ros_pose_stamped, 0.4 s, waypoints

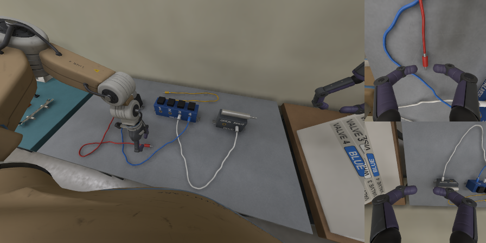R 380 -298 329, 1 0 -100, 0 100 0, 30, tips 0 -24 130, 0 23 130. L 291 254 43, 0 1 -100, 99 12 0, 30, tips 0 23 130, 0 -23 130. Base. Head 14 54. Camera 88 18 565, 57 15 -81, 25 -97 0
right_pose: {position: {x: 0.3797, y: -0.2977, z: 0.3294}, orientation: {x: 0.001, y: 1.000, z: 0.000, w: 0.005}}
right_gripper: {position: 0.0301}
right_thumb: {thumb_x: 0.0000, thumb_y: -0.0238, thumb_z: 0.1299}
right_index: {index_x: 0.0000, index_y: 0.0229, index_z: 0.1301}
left_pose: {position: {x: 0.2911, y: 0.2545, z: 0.0425}, orientation: {x: -0.665, y: -0.747, z: -0.002, w: 0.002}}
left_gripper: {position: 0.0297}
left_thumb: {thumb_x: 0.0000, thumb_y: 0.0235, thumb_z: 0.1300}
left_index: {index_x: 0.0000, index_y: -0.0229, index_z: 0.1301}
base: {forward: 0.0000, left: 0.0000, turn_left: 0.000}
head: {pan: 0.251, tilt: 0.944}

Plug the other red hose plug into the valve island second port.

right_thumb: {thumb_x: 0.0000, thumb_y: -0.0244, thumb_z: 0.1302}
right_index: {index_x: 0.0000, index_y: 0.0228, index_z: 0.1302}
left_pose: {position: {x: 0.2923, y: 0.2496, z: 0.0002}, orientation: {x: -0.662, y: -0.750, z: 0.001, w: -0.001}}
left_gripper: {position: 0.0301}
left_thumb: {thumb_x: 0.0000, thumb_y: 0.0236, thumb_z: 0.1294}
left_index: {index_x: 0.0000, index_y: -0.0235, index_z: 0.1301}
